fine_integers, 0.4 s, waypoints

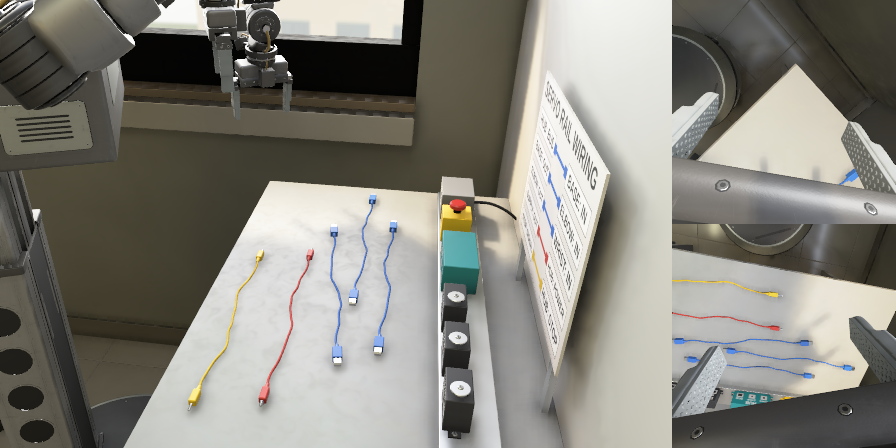R 311 25 371, 1 0 -100, 0 100 0, 110. L 416 302 204, -1 14 -99, 98 17 1, 110. Base. Camera 219 -1064 681, 23 84 -50, 97 -26 1
31054,2478,37061,13,31353,13,11000,41558,30239,20402,-19534,-23273,-1453,11000,0,0,0

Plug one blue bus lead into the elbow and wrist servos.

31596,2566,36891,17,31422,1,11000,42019,30337,20158,-19507,-23239,-1382,11000,8640,-5,-5
